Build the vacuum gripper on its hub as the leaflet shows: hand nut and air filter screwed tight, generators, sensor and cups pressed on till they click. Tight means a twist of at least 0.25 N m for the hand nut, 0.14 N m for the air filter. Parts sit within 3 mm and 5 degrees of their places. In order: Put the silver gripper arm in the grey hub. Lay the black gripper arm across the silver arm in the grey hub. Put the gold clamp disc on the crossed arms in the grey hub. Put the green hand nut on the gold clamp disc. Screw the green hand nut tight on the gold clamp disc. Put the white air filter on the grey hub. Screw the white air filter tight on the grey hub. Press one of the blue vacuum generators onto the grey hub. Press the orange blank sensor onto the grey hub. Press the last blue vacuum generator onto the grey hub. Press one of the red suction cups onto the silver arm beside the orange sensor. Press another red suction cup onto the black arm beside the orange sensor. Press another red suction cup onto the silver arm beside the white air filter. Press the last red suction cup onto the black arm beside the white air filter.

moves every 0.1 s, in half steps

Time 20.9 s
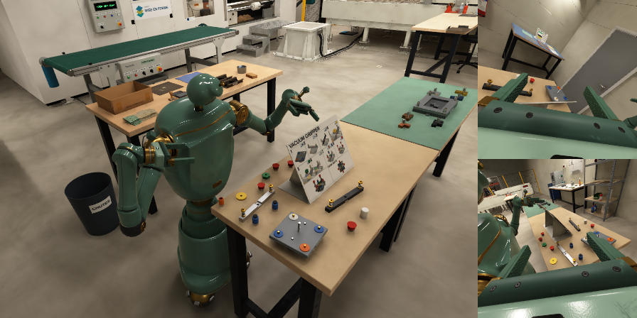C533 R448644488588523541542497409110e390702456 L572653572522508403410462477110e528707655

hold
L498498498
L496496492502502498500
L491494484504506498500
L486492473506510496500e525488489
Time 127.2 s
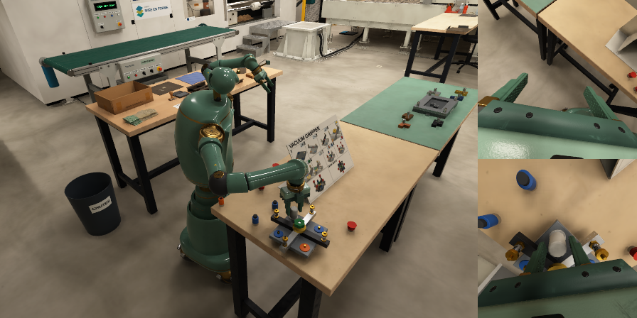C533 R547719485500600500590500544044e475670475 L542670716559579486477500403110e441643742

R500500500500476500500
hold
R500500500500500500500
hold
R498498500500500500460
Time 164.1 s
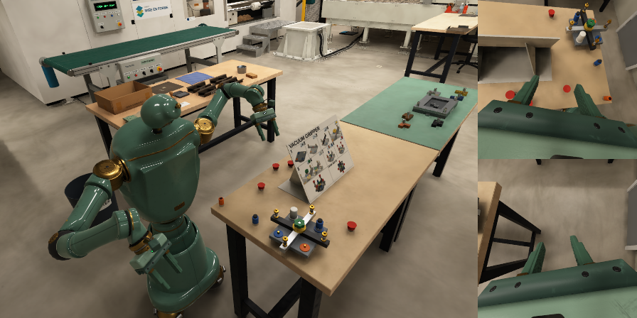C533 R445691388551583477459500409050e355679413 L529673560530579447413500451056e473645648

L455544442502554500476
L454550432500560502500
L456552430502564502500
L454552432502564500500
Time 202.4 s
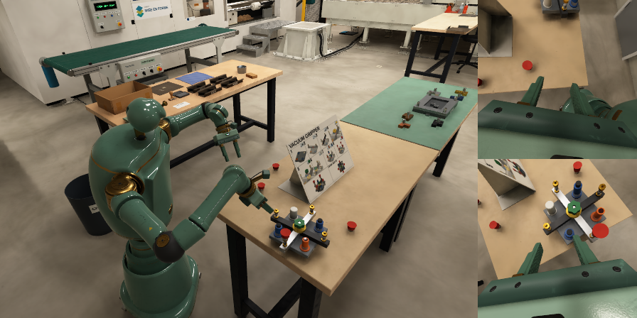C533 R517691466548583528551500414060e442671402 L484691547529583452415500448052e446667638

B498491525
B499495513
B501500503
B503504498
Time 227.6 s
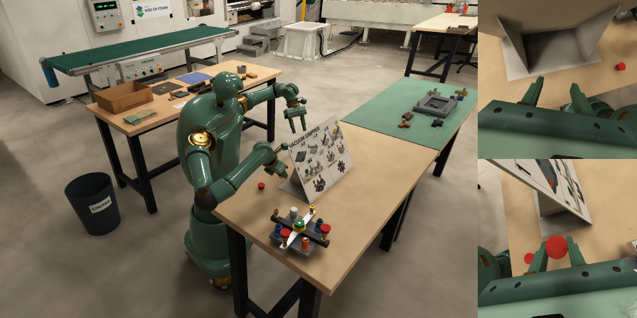C533 R541701525542582540569500427034e462680464 L571691607520583447406500465052e549667704

R544498393498516500500
R546496395500514500500
R548496395500514500500
R546496395498514498500
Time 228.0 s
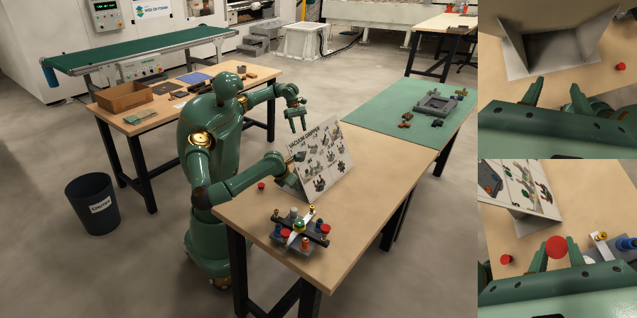C533 R551701502545582536561501421034e459678463 L571691607520583448406500465052e549667704

R542498395498512498500
R534498400498510500500
R525504418498508500500
R517510443498506500500
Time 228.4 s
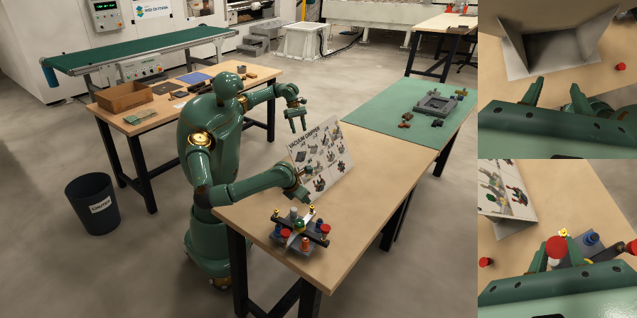C533 R558701483548582532556500417034e462677464 L571691607520583448406500465052e549667704

R506514470498504500500
R501514490
hold
R500502502
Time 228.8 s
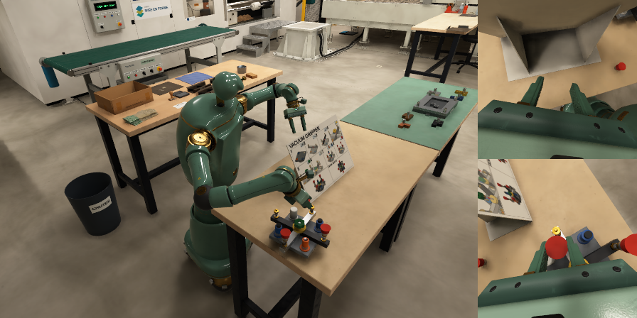C533 R558704481548582531555500416034e462678464 L571691607520583448406500465052e549667704

hold
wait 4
R506500504
R513502509
R519502513
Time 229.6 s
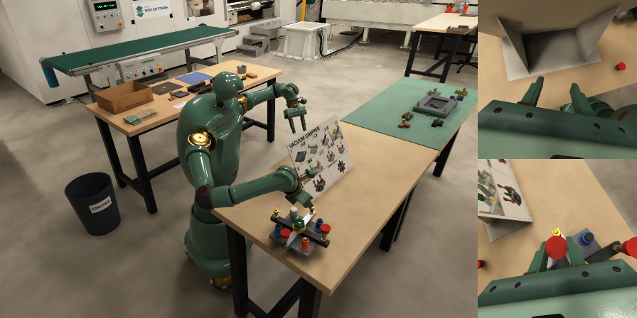C533 R560704482548582531555500416034e463678464 L571691607520583448406500465052e549667704

R523502515
R525504519
R523504517
R519502515
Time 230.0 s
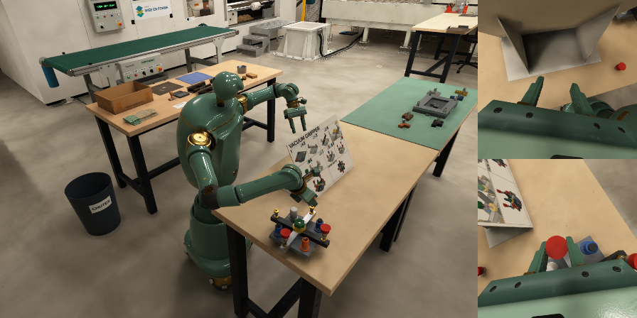C533 R565705485548582531555500416034e469679466 L571691607520583448406500465052e549667704

R515502511
R508506506
R502510502
R500510500
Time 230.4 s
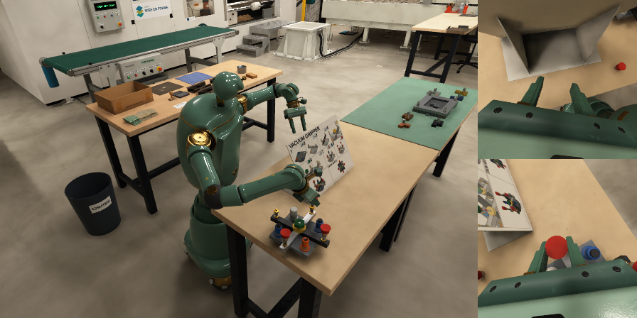C533 R567706486548582531555500416034e471680466 L571691607520583448406500465052e549667704

R498510500
R498510500
R498512500
R500510500
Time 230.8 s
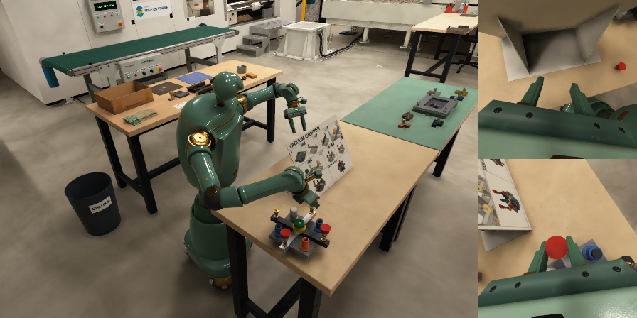C533 R567709486548582531555500416034e470681466 L571691607520583448406500465052e549667704

R500510500
hold
hold
R498500500
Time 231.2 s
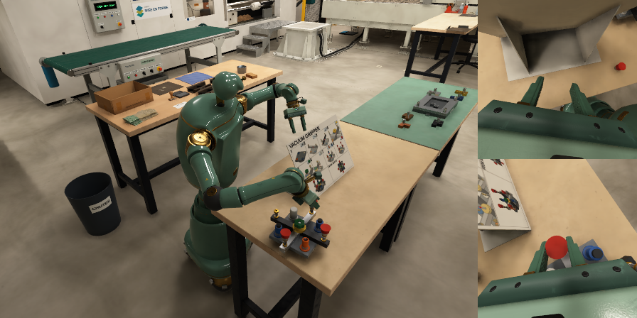C533 R567710486548582531555500416034e470681466 L571691607520583448406500465052e549667704

R498496500
hold
hold
hold
R498496500500500500526
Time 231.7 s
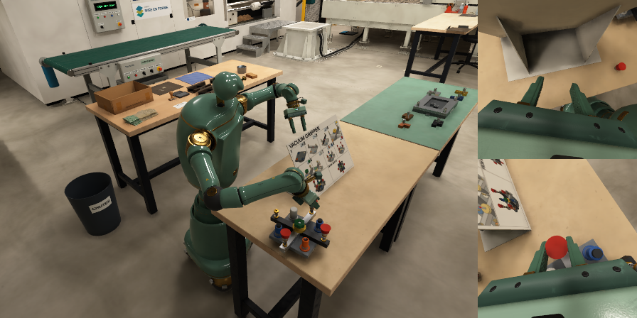C533 R567710486548582531555500416034e470681466 L571691607520583448406500465052e549667704

hold
hold
hold
R500496500
